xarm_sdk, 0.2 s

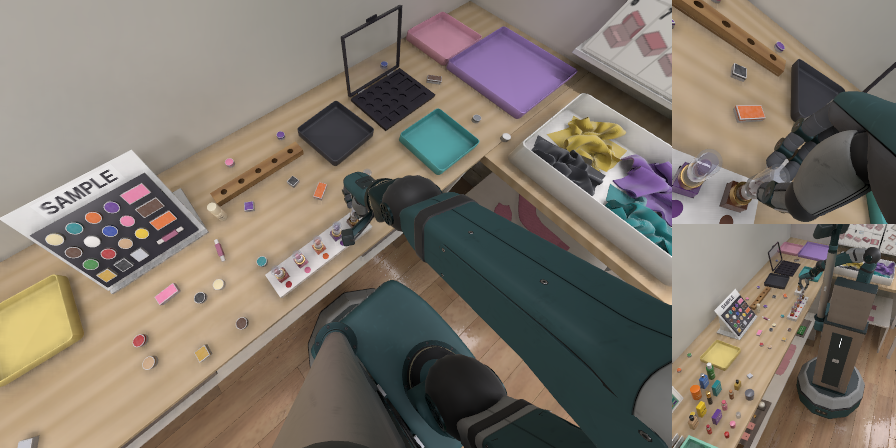R 152 369 116, -2 -3 -100, 29 96 -3, 13, tips 16 33 124, 22 60 125, 4 60 125. Base. Head 52 69. Camera -25 217 606, 23 28 -93, 78 -62 0
arm.set_servo_cartesian([151.6, 369.1, 115.9, -178.2, -0.5, 163.0])
arm.set_gripper_position(113)
arm.move_thumb(15.9, 32.6, 124.2)
arm.move_index(22.0, 60.5, 124.9)
arm.move_middle(3.9, 60.2, 125.4)
base.move(0.0, 0.0, 0.0)
head.move(51.5, 68.7)

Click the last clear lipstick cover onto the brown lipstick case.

arm.set_servo_cartesian([152.0, 369.6, 114.0, -178.2, -0.5, 163.0])
arm.set_gripper_position(2)
arm.move_thumb(17.7, 54.8, 115.9)
arm.move_index(20.5, 46.2, 119.2)
arm.move_middle(4.1, 51.7, 121.9)
